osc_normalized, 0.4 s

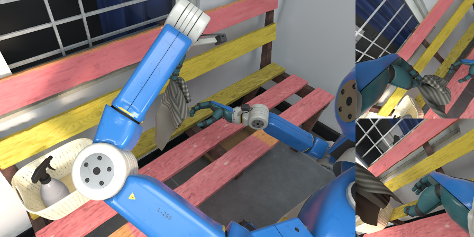R 569 -88 206, 28 92 -26, 96 -29 0, 49, tips 15 15 125, 21 79 125, 4 79 125. L 567 26 453, 0 0 -100, -96 28 0, 0, tips 14 -39 125, 22 -50 126, 4 -49 124. Base. Camera 113 394 866, 53 -46 -71, -64 -77 2

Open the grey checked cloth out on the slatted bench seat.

[0.074, 0.214, 0.007, 0.003, -0.003, -0.032, -0.03, 0.000, 0.000, 0.000, 0.000, 0.000, 0.000, 0.000, 0.000, 0.000, 0.000, 0.002, 0.000, 0.000, 0.000, 0.000, 1.00, 0.000, 0.000, 0.000, 0.000, 0.000, 0.000, 0.000, 0.000, 0.000, 0.000, 0.000, 0.000]
